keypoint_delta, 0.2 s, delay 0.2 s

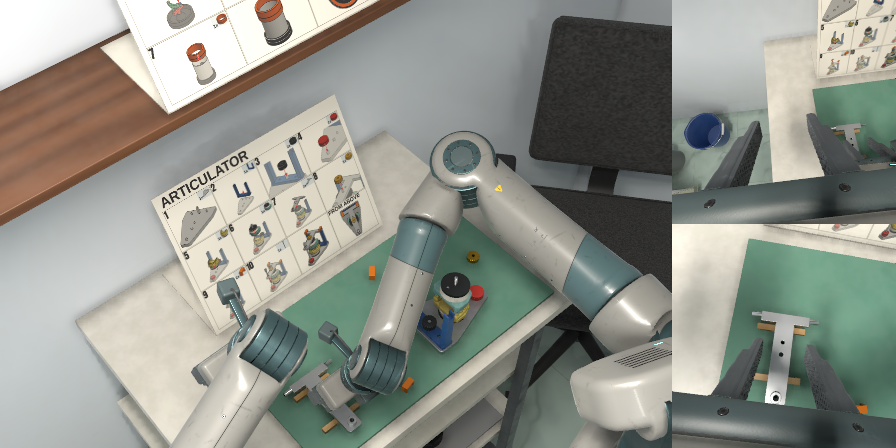R -39 1449 830, -30 88 37, 77 -1 64, 55. L -191 1180 718, -37 83 42, 75 0 66, 60. Camera 1522, -1 77 64, 100 2 0

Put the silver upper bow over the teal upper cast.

R494536507499500500499500500 L500500500
